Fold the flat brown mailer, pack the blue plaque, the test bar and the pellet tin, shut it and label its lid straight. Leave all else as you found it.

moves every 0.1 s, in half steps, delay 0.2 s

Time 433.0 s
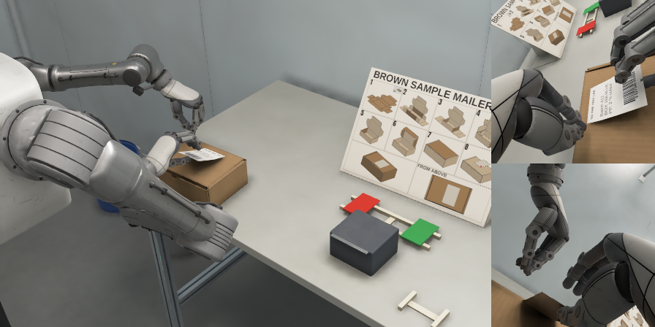C535 R443732597554558561538418543023t515530635i525569636m507569635r489570631e464711490 L444731624500600500401500515000t519447632i525441637m505453631r489445632e331681620

R492518494t500499499e494502502 L536548464t502478488
L515540479t502478488
L504524492t502478488
L500516498t502478488
L500512498t502478488
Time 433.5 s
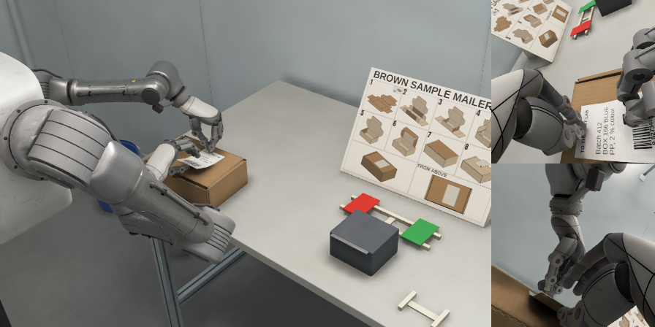C535 R442736596554558561538418543024t515529634i525569636m507569635r489570631e462712490 L454740616500600500401500515000t519447632i525441637m505453631r489445632e342688615

L498508498t502477488
Lt502477488
Lt502477488
Rt500501500 Lt502477487
Lt502477487
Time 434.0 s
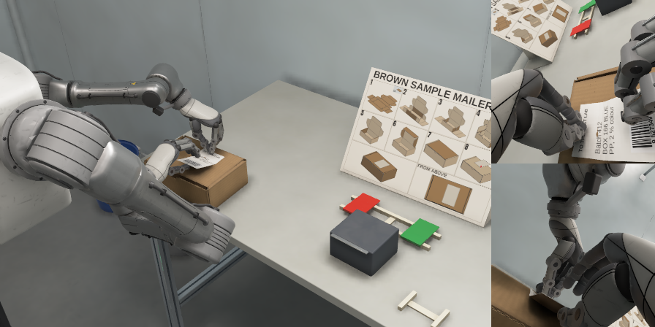C535 R442736596554558561538418543024t515529634i525569636m507569635r489570631e462712490 L454742616501600500401501515000t519448632i525442637m505453631r489445632e343689614

Lt502477487
Lt502477487
L498504498t502477488
L498496500t502477488
L496488494t502477488
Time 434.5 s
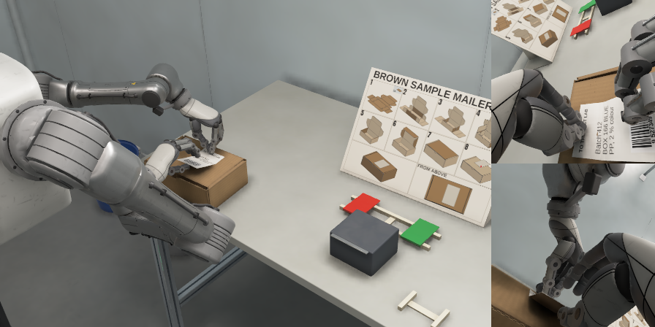C535 R442736596554558561538418543024t515529634i525569636m507569635r489570631e462712490 L454742616501600500401501515000t519447632i525442637m505453631r489445632e343689614

L485486479t502478488
R500498496 L476490469t502478488
R500498496 L481502475500502500500t502478488
R502498498t500500501 L493510488t502478488
L500516496t502478488
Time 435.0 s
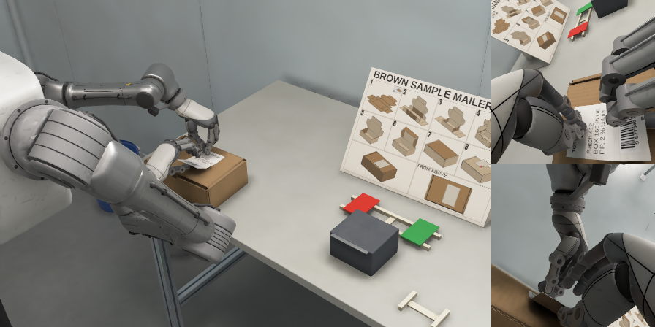C535 R442736596554558561538418544023t515530634i525569636m507569635r489570631e462712490 L451740612500600500401500515000t519447632i525441637m505453631r489445632e340690614

R502498500 L500514500t502478488
L498510500t502477487
L498506500t502477487
L498496498t502477488
L494488494t502478488
